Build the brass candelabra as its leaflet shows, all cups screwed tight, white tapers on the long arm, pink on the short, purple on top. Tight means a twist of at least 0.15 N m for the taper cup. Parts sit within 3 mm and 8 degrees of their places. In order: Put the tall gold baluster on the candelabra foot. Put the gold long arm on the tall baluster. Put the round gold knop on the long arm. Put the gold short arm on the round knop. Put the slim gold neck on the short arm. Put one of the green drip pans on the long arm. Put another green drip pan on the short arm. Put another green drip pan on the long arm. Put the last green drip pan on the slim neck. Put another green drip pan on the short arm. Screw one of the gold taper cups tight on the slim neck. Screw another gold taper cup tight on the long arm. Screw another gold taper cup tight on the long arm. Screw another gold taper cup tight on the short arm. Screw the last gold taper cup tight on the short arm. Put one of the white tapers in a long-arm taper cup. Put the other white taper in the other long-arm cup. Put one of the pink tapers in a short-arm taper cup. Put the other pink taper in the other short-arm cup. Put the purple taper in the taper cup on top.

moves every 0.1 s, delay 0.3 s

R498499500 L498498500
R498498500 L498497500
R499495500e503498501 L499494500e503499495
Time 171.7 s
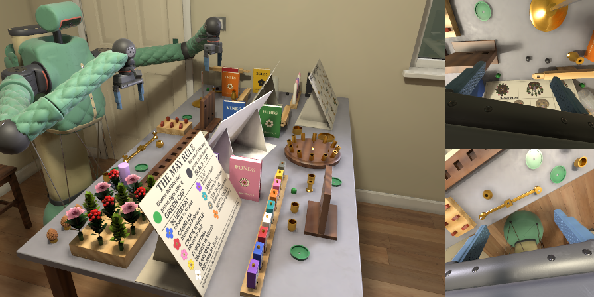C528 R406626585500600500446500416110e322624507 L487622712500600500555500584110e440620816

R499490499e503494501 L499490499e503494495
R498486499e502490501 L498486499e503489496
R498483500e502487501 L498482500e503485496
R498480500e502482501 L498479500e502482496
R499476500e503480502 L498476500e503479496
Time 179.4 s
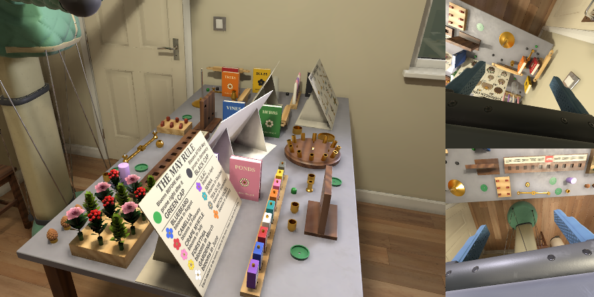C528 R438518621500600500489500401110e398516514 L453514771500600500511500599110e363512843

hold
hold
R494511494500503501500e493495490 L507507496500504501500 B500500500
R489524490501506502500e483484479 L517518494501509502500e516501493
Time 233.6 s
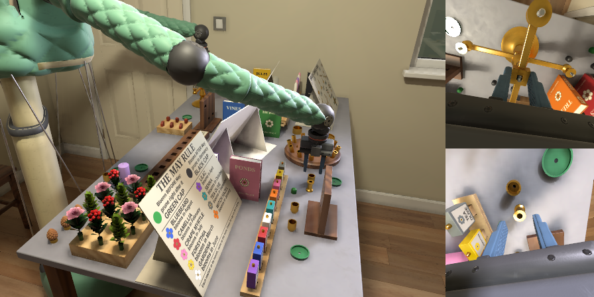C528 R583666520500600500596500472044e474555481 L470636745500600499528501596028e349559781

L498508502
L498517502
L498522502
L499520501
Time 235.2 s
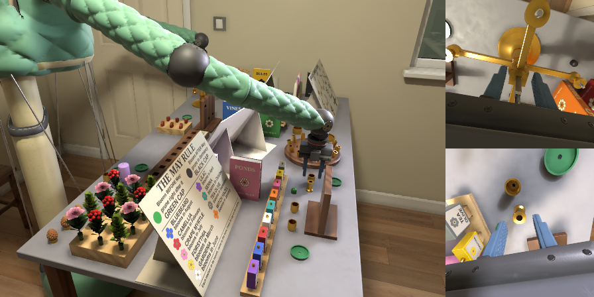C528 R582674519499600500596501472044e474559484 L469647746500600500528500596043e349564779

R498512501
R498507501500500500500
R498502501
hold
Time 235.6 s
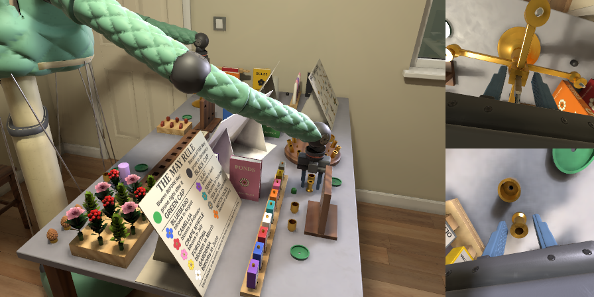C528 R582684518500600500596500471044e475565490 L470647746500600500528500596043e349564779

hold
R499497500500500500472
hold
hold
hold
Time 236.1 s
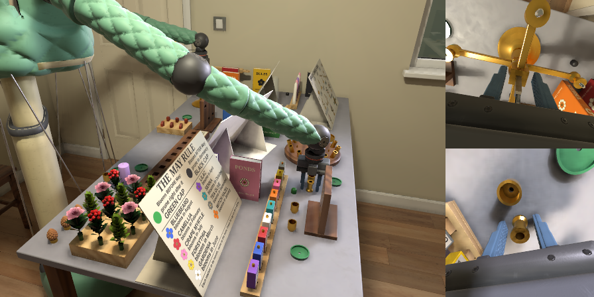C528 R582685519500600500596500471044e475566491 L469647746500600500528500596043e349564779

hold
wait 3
R498484501 L499487500
R498468501 L498473500e507490502
R499451500 L497457497e506484505
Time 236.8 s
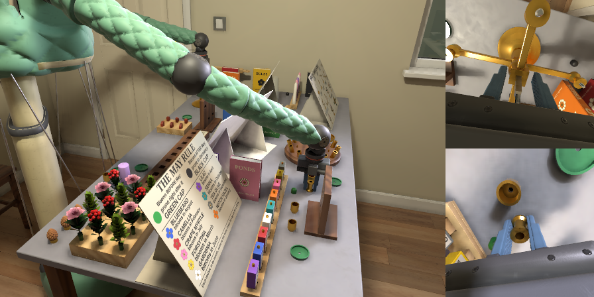C528 R582685519500600500596500471025e475566491 L469647746500600500528500596043e349564779

R499440501 L494449492
R499432501500499500500 L492444481
R499428502500497500500 L488446470500500500528
R498430503500491500500 L483458459
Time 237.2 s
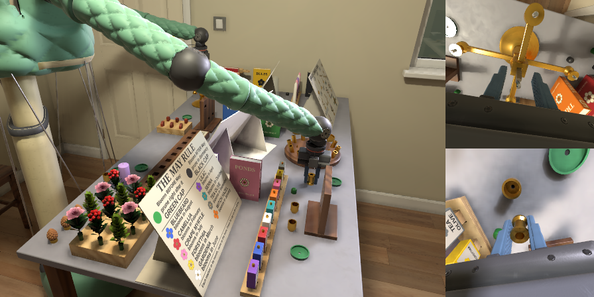C528 R582674519500600500596500471025e474559484 L469637745500600500528500596043e348559781

R497429505500485500500 L480470449
R495430509501481501500e503474492 L479484442e515505494
R493432515500479501500 L478496440e517510492
R487435523500477500500 L478512442e518518488
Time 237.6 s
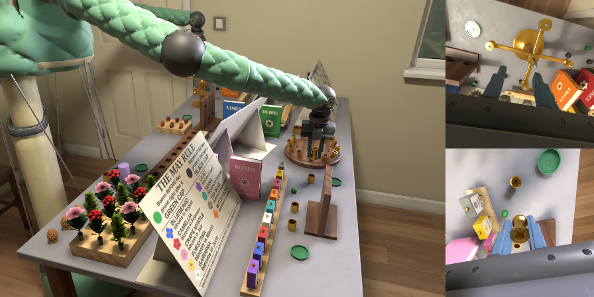C528 R582647519501600499597499477025e472546472 L465616734501600500528499596055e347554783

R482439532500477500500 L480526447e516524486
R478445540500476500500 L483540457
R477453548500474501500 L487549468
R474465553500473501500 L490555478499501500500
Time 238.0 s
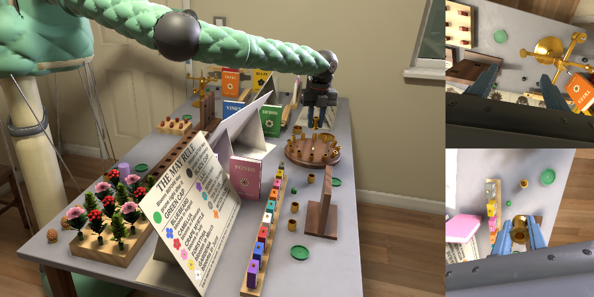C528 R578617526501600500599499510025e469532464 L455616706501600501528499596071e352559780

R472473558500472501500 L490559484
R470484561500472500500 L492558490
R469490563500471500500e518504526 L492556494e502522487
R467497562500470500500e519506529 L495548497
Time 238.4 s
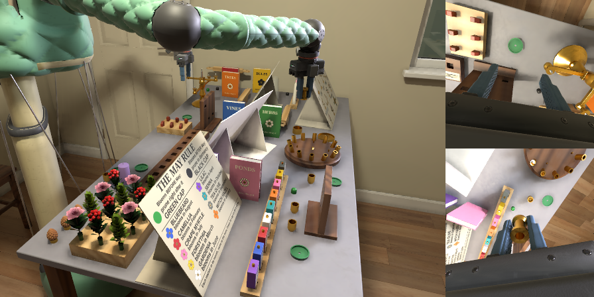C528 R570600543500600500591500542025e470529465 L451634694500600500529500596071e354569775

R466502561500469500500e519509531 L497537500
R465507562500468500500e519510533 L499526500
R467508561500469500500 L499517499
R468507562500469501500 L500508500
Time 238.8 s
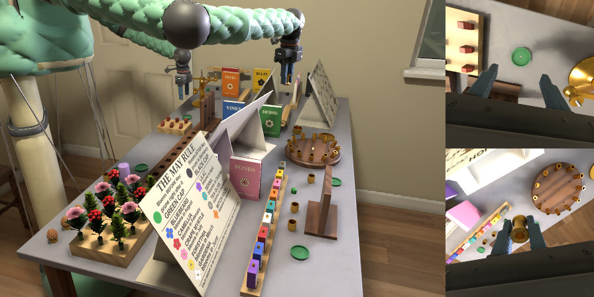C528 R556597571501600499562500579025e477530474 L448659691500600500529500596071e352579769

R469507562500468501500 L499502500
R468507563501467500500
R468508562501468500500e519510548
R466509564500467500500e519509552
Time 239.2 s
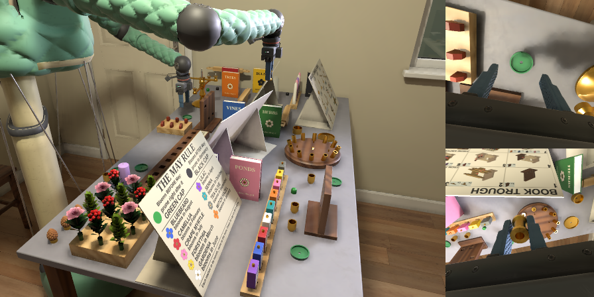C528 R543601597500600499520500598025e484534488 L449666691500600500529500596071e352581768

R467509562500468500500e517510554
R467508561500469500500e515511556
R467507562501468500500e513510557
R467507563501468500500e511510560
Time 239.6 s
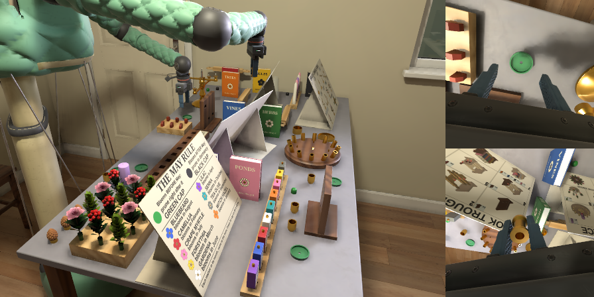C528 R531605623500600500473500596025e491538506 L448666691500600500529500596071e352581768

R467508563500468500500e509509563
R468508561500470499500e506509563
R468508561501470499500e503509562
R469508561501470500500e501507566
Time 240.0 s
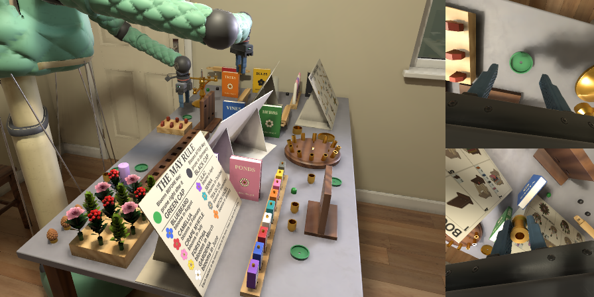C528 R518609649500600500433500574025e496540528 L448666691500600500529500596071e352581768

R470508560500471500500
R469508560500472500500
R469507559501473500500
R470508557501474500500
